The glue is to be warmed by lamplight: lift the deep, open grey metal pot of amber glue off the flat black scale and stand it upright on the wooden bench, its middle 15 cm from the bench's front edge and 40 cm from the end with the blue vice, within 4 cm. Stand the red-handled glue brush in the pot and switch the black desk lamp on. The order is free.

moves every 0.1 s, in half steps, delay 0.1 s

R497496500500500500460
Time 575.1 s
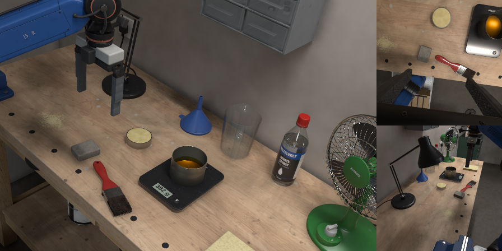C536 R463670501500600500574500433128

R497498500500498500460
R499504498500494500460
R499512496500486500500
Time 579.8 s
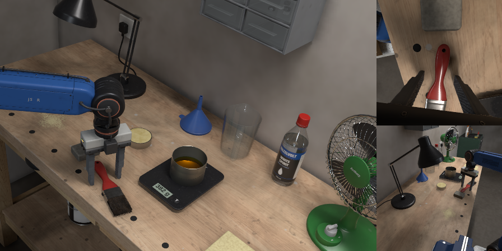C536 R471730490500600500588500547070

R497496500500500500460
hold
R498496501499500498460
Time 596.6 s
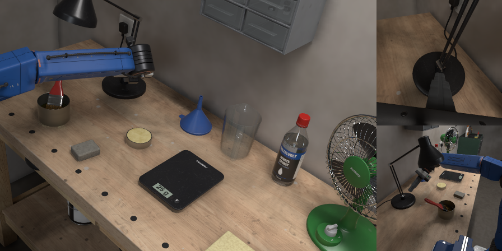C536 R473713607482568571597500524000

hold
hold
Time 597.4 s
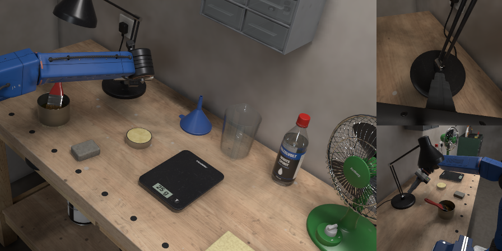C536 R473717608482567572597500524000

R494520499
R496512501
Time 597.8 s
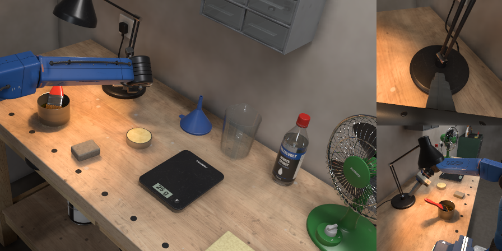C536 R473723608482567572597500524000

hold
hold
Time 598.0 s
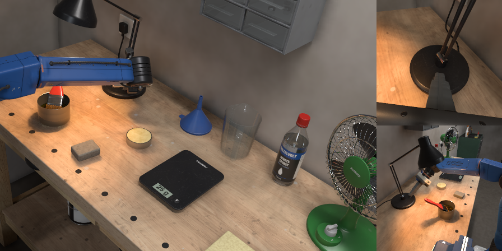C536 R473723607482567572597499524000

R499494498
R499482496
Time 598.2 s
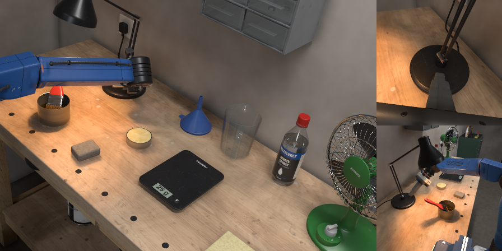C536 R473723607482567573597499524000

R501460487
R503438476500500500540
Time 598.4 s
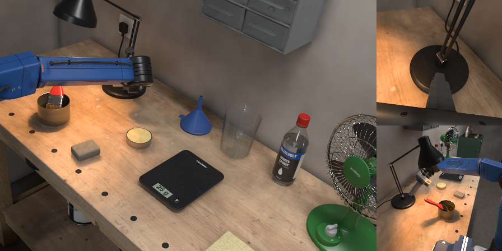C536 R473722607482567572597500524000

R506426464500500500540
R508424453500500500540
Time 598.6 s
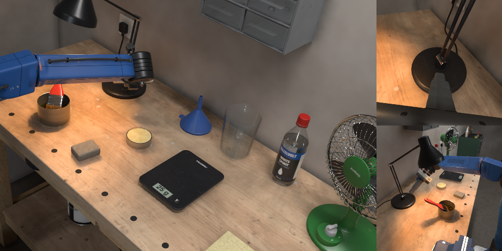C536 R474718606482567572597500524000

R510422441500500500540
R513422432500500500540
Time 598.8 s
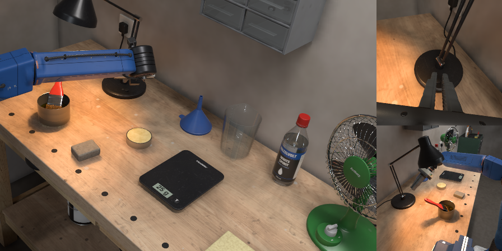C536 R475709600482567572597500524028

R511430436500500500540
R509442447500498500540
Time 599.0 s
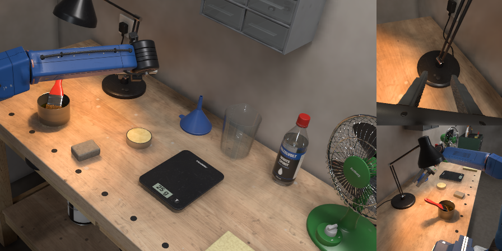C536 R477701593482567572597500524068

R506460464500498500540
R504474478500500500520
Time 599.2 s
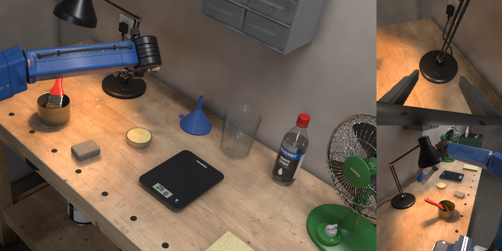C536 R478695588482567572597500524108

R499486488
hold
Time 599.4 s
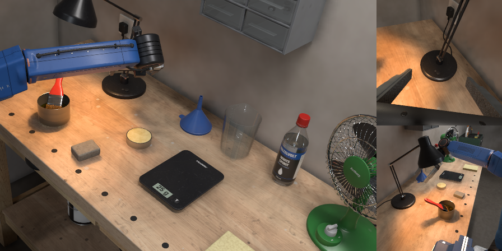C536 R479693585482567572597500524128

hold
hold
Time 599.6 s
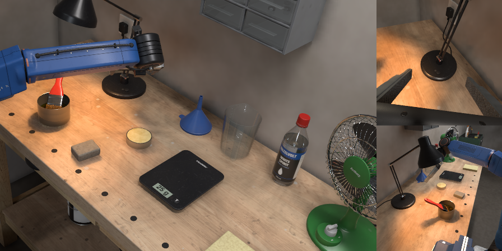C536 R479692584482567572597500524128

hold
R497496500
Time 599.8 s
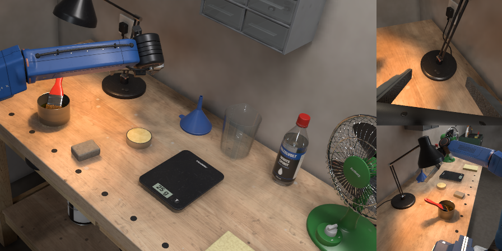C536 R479693584482567572597500524128

hold
hold
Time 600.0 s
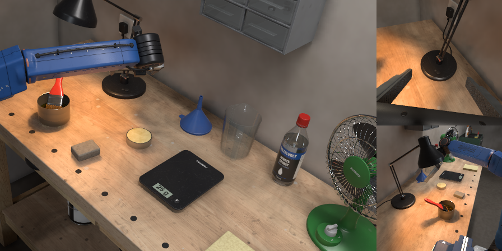C536 R479693584482567572597500524128

hold
hold
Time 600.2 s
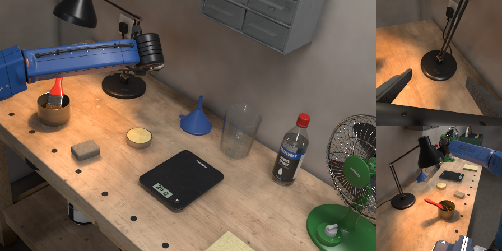C536 R479693584482567572597500524128

hold
hold
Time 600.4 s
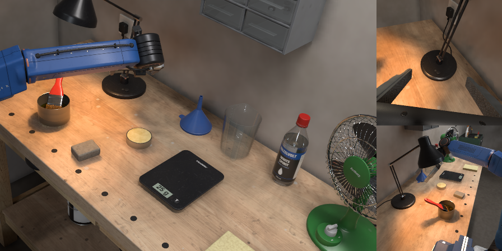C536 R479693584482567572597500524128

hold
hold
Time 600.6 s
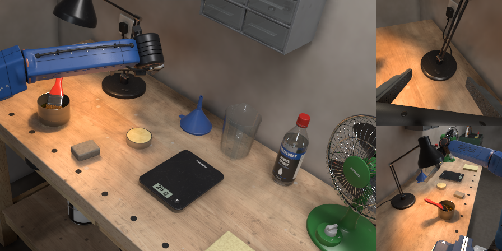C536 R479693584482567572597500524128

hold
hold
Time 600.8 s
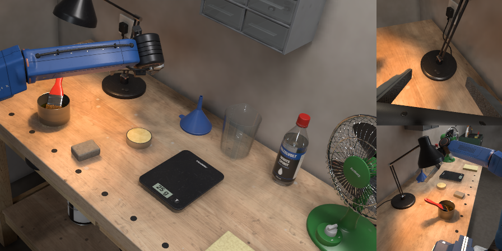C536 R479693584482567572597500524128

done
